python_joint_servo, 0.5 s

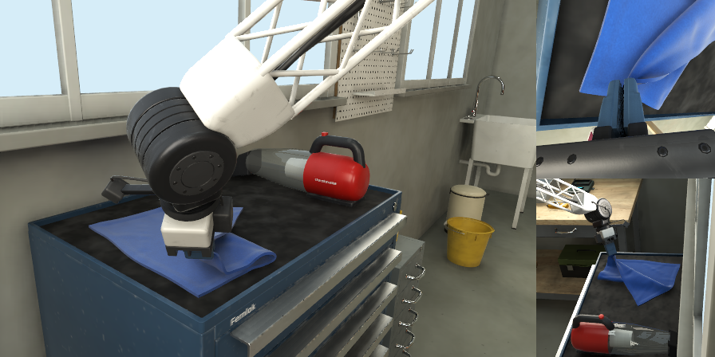R joints -46 3 20 108 -35 60 30, 565 422 1019, 30 -40 -86, 51 -69 50, 3. Camera 191 769 1267, 58 -77 -28, -79 -61 3
arm.servo_j([-0.795, 0.046, 0.356, 1.881, -0.615, 1.041, 0.525])
arm.gripper.move(0.003)

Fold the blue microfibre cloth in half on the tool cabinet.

arm.servo_j([-0.812, 0.040, 0.370, 1.897, -0.618, 1.029, 0.553])
arm.gripper.move(0.000)
